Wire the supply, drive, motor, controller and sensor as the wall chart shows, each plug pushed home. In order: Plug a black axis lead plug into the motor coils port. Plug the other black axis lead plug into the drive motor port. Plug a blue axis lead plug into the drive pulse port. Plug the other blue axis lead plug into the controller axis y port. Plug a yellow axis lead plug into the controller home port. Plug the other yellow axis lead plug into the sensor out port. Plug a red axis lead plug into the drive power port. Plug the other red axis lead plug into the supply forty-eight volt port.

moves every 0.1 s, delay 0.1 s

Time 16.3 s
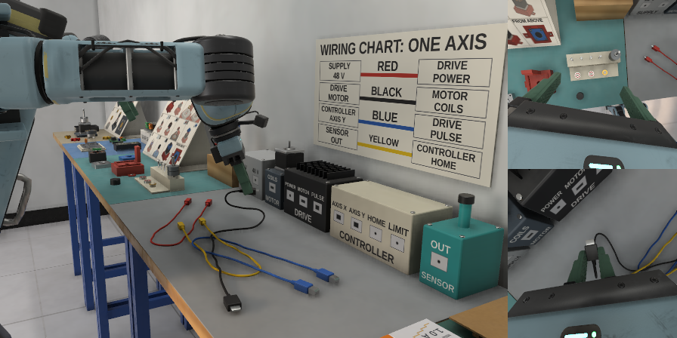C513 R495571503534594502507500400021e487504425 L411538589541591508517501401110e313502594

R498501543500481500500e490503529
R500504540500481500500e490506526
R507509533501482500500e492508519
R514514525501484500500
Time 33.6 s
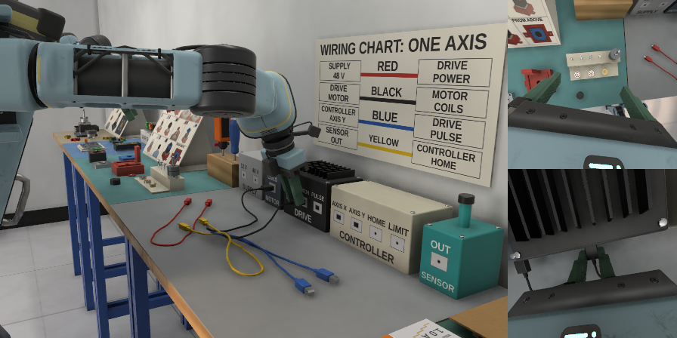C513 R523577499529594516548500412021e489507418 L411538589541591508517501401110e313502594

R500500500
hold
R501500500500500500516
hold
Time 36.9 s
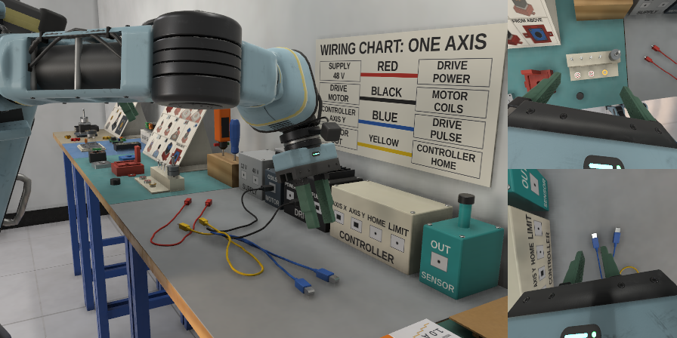C513 R528568431523594475424501435031e484501377 L411538589541591508517501401110e313502594

R501523496500503500500
R501514500e501503502
R501507500e501499502
hold
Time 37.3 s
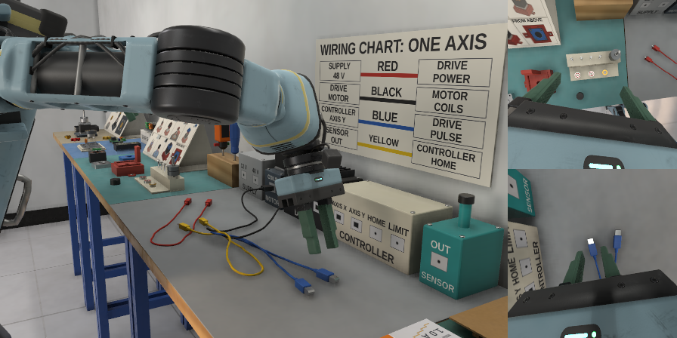C513 R528577429521594473421500439031e484504377 L411538589541591508517501401110e313502594

R501500500
hold
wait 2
R500508501
R500515502500499500500
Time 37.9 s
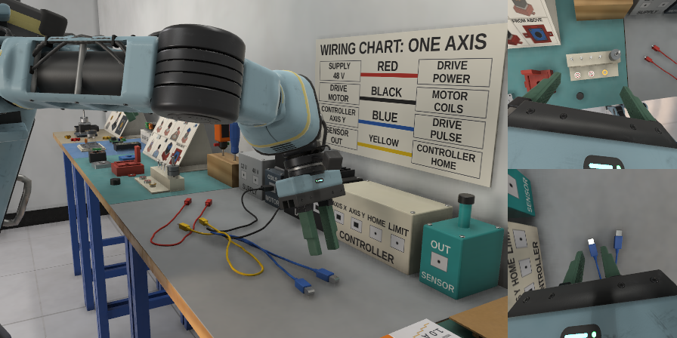C513 R529577429521594473421500439031e484504377 L411538589541591508517501401110e313502594

R499519502
R499518501
R500515500
R500512500
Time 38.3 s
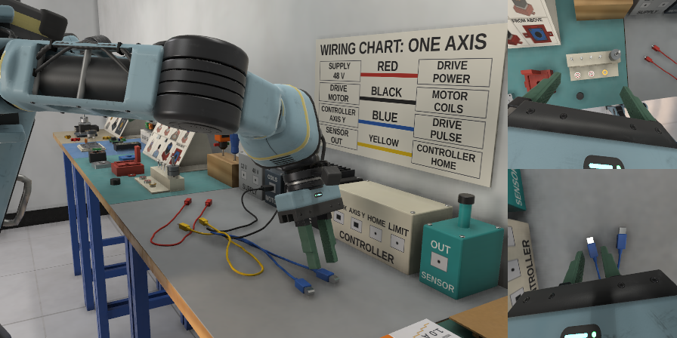C513 R528584430521594473422500438031e485508379 L411538589541591508517501401110e313502594

R500507500
hold
hold
R500500500500500500469
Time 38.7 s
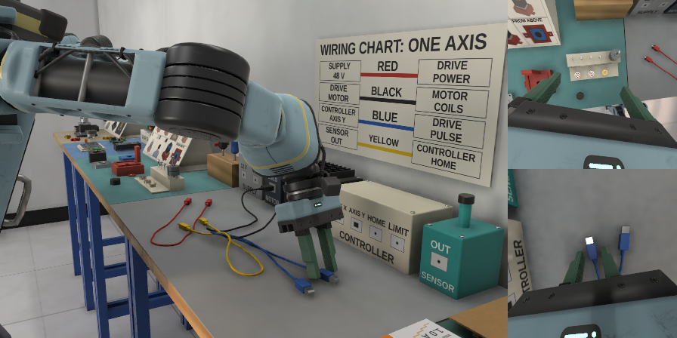C513 R529588430521594473422500438031e485509379 L411538589541591508517501401110e313502594

hold
hold
hold
hold
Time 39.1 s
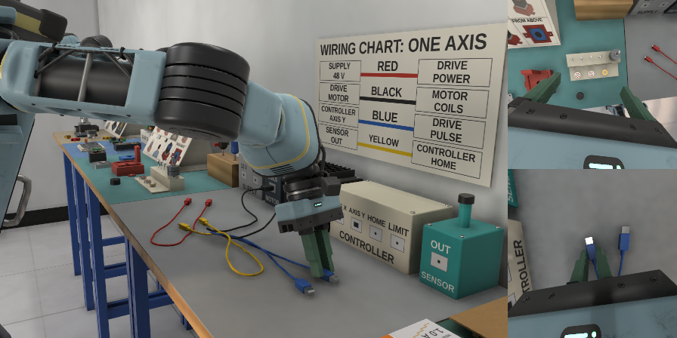C513 R529588430521594473422500438015e485509379 L411538589541591508517501401110e313502594

hold
R500489501500498500500
R500477502500496500500
R500465504500494500500e498483494
R499460506500491500500e498480494
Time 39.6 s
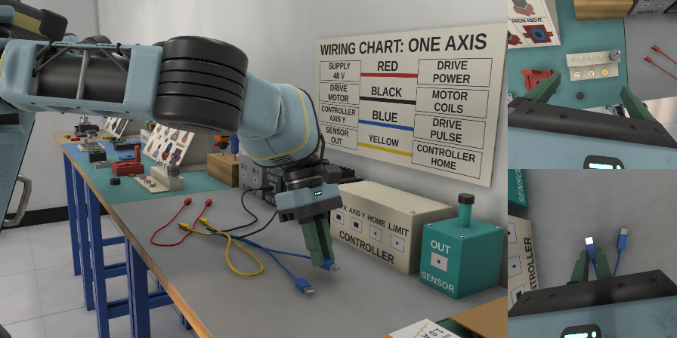C513 R528581430523594474424500435015e485507378 L411538589541591508517501401110e313502594

R498459511500487500500
R495465517500484500500
R494473522500483500500
R493483525500482500500
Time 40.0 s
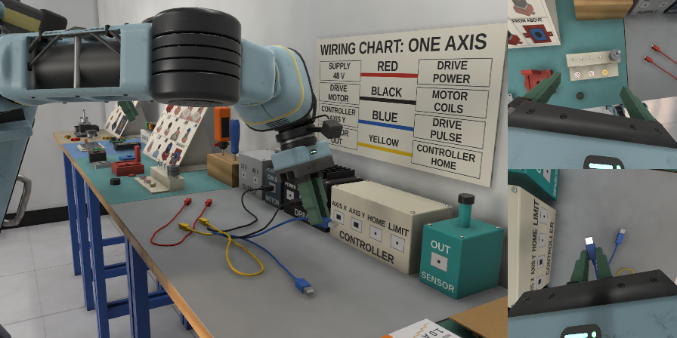C513 R527565436528594480439501420015e484500376 L411538589541591508517501401110e313502594

R493492526500481500500
R493497526500481500500
R492501526500482500500e504498513
R491502527500482500500e504497514
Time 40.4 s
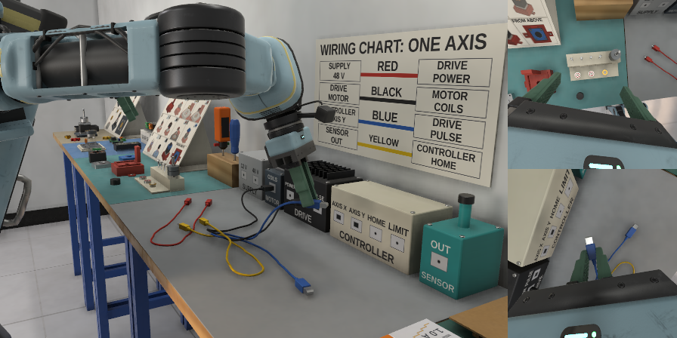C513 R524562447532594488464501407015e485498380 L411538589541591508517501401110e313502594

R491501527500481500500e503498512
R491501527500481500500e503500511
R491501526500482500500e503500511
R491502525500482500500e503501511
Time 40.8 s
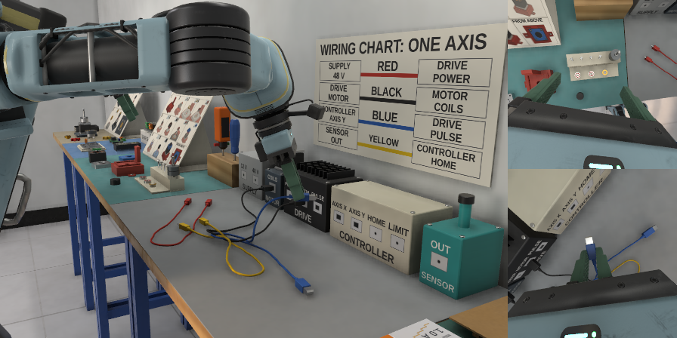C513 R520562459534594497491500400015e486497385 L411538589541591508517501401110e313502594

R492501526501481500500e502500510
R493502526501481500500
R494504526500482500500
R494508526500482500500
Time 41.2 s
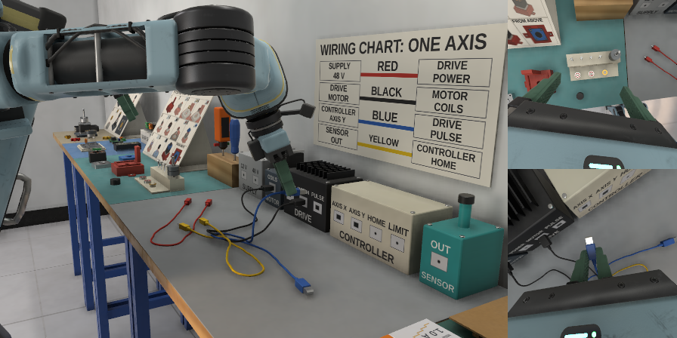C513 R516563470534594507520500402015e488498390 L411538589541591508517501401110e313502594

R499514526500483500500
R505520524500485500500
R510525518500489500500
R514525512501493500500e502511513
